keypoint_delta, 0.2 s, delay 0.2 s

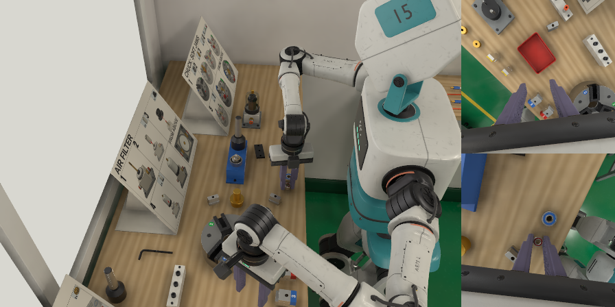R 175 1081 952, 0 100 0, 99 0 11, 21. L 38 917 483, 0 100 0, -78 0 62, 50. Base. Camera 1105, -1 70 71, 100 1 0

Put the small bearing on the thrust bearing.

R499455499520500503480500499 B500500500
